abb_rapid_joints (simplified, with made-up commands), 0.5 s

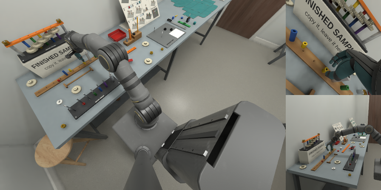R joints 7 41 14 67 -16 37 10, 666 31 53, 0 0 -100, 100 1 0, 23, tips 13 21 104, 20 58 105, 5 57 106. Torso joints 420. Base. Camera -17 114 551, 31 -32 -90, -72 -69 0
MoveAbsJ [6.6,40.7,14.1,66.9,-15.6,36.8,9.8], v10, fine, tool0;
g_MoveTo 23.5;
Set_thumb [12.9,21.4,104.4];
Set_index [20.4,57.8,105.0];
Set_middle [5.4,57.2,105.6];
Set_torso [419.7];
Set_base [0.0,0.0,0.0];

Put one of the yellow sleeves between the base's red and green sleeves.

MoveAbsJ [6.0,41.7,12.9,69.4,-16.3,33.3,11.3], v50, fine, tool0;
g_MoveTo 23.2;
Set_thumb [13.0,21.2,104.4];
